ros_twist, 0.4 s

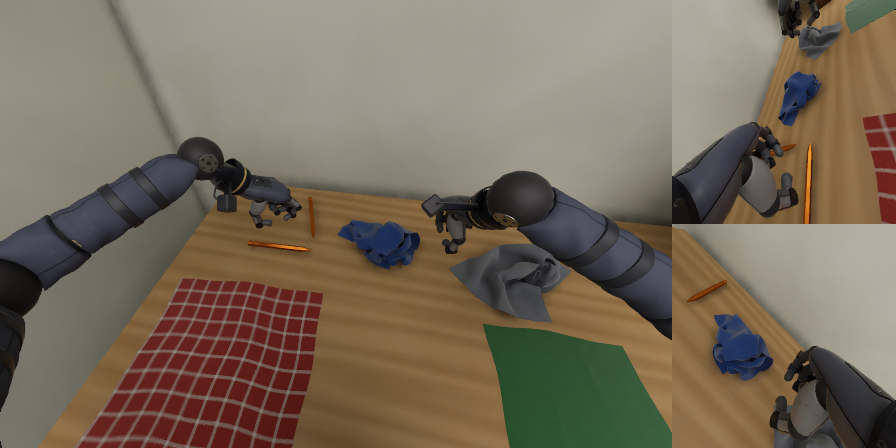R 510 -222 133, 0 0 -100, 100 1 0, 13, tips 17 27 106, 17 67 108, 7 44 74, -10 40 66, -21 39 59. L 584 134 107, 5 2 -100, -42 91 0, 14, tips 17 -27 107, 17 -67 108, 6 -43 74, -10 -40 66, -22 -39 60. Base. Head 0 45. Camera 132 0 558, 71 0 -71, 0 -100 0

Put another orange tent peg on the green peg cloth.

right_twist: {linear: {x: 0.000, y: 0.000, z: 0.000}, angular: {x: 0.00, y: 0.00, z: 0.00}}
right_gripper: {position: 0.014}
right_thumb: {thumb_x: 0.000, thumb_y: 0.000, thumb_z: 0.000}
right_index: {index_x: 0.000, index_y: 0.000, index_z: 0.000}
right_middle: {middle_x: 0.000, middle_y: 0.000, middle_z: 0.000}
right_ring: {ring_x: 0.000, ring_y: 0.000, ring_z: 0.000}
right_little: {little_x: 0.000, little_y: 0.000, little_z: 0.000}
left_twist: {linear: {x: 0.166, y: -0.080, z: -0.058}, angular: {x: 0.05, y: -0.20, z: -0.42}}
left_gripper: {position: 0.014}
left_thumb: {thumb_x: 0.000, thumb_y: 0.000, thumb_z: 0.000}
left_index: {index_x: 0.000, index_y: 0.000, index_z: 0.000}
left_middle: {middle_x: 0.000, middle_y: 0.000, middle_z: 0.000}
left_ring: {ring_x: 0.000, ring_y: 0.000, ring_z: 0.000}
left_little: {little_x: 0.000, little_y: 0.000, little_z: 0.000}
cmd_vel: {linear: {x: 0.000, y: 0.000}, angular: {z: 0.000}}
head: {pan: 0.00, tilt: 0.00}
